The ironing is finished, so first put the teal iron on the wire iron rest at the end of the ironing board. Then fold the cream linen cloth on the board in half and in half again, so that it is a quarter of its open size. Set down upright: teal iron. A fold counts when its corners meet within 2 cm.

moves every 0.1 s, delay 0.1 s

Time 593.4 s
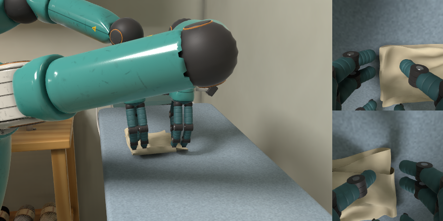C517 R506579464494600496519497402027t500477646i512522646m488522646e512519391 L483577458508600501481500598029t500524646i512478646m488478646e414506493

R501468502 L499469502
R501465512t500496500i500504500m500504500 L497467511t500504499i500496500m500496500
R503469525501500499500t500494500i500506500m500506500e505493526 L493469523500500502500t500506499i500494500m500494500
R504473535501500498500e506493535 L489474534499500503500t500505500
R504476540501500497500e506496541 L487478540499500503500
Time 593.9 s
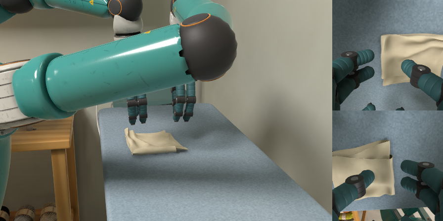C517 R507563468495600497519498402033t500474646i512525646m488525647e513517395 L481561461507600501481500598035t500527645i512475646m488475646e410499493

R504478541501500497500e504497542 L487480541500500503500
R505478540502500498500e501495541 L488481538500500503500
R505480536502500498500e498494537 L489483534499500503500
R503485528 L491486528500500503500
R502490520501500498500 L494491520
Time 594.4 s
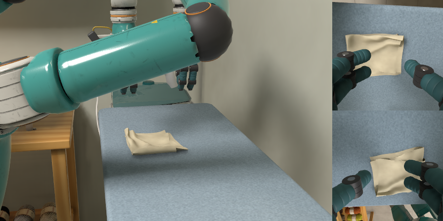C517 R509551489499600499519500402039t500471646i512528646m488528647e514514417 L475550482502600500481501598040t500529646i512472646m488472646e403494507

R501494510 L497495509
hold
L500500500
R501500500
hold
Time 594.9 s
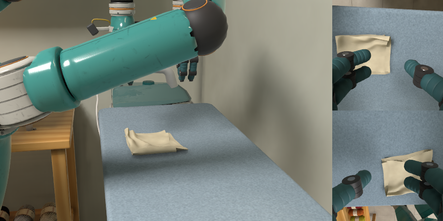C517 R510548494500600500519500402039t500471646i512528646m488528647e513513423 L473548487500600500481500598040t500529646i512472646m488472646e401494509

R499502500
R496510496498500500500
R492519491496500501500
R487531486494500501500
R484539483493500501500
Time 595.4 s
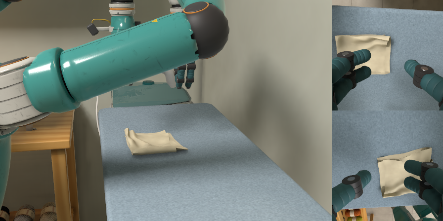C517 R507554492500600496519496402039t500471646i512528646m488528647e514514422 L473548487500600500481500598040t500529646i512472646m488472646e401494509

R483543481492501501500
R483541482492501501500
R487534487494500501500
R492527491496500501500e501505501
R496522496
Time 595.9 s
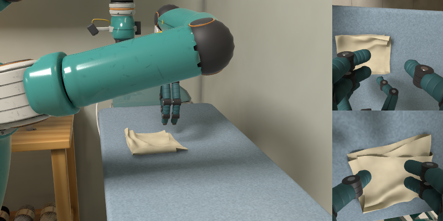C517 R499575483498599483519484403039t500471646i512528646m488528647e516521419 L473548487500600500481500598040t500529646i512472646m488472646e401494509

R499518498499500500500 L500500500
R500517499
R500515500
R500509503
R501503505
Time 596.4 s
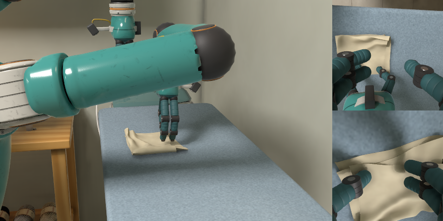C517 R498584482498598482519483403038t500472645i512528646m488528647e516523419 L473548487500600500481500598040t500529646i512472646m488472646e401494509

R502503506t500498500
R502502506t500496501
Rt500495501
Rt500493501
R500501501t500493502
Rt500493502
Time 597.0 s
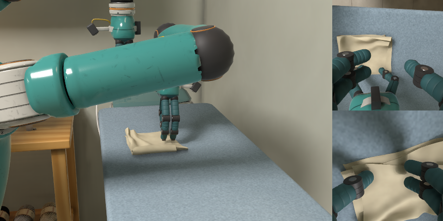C517 R499584484498598482519483403037t500474644i512528646m488528647e516524421 L473548487500600500481500598040t500529646i512472646m488472646e401494509

Rt500493502
R500500500t500492502
R500491500
R501481501
R503474503501500500500t500499500
R505470505503500500500t500504499
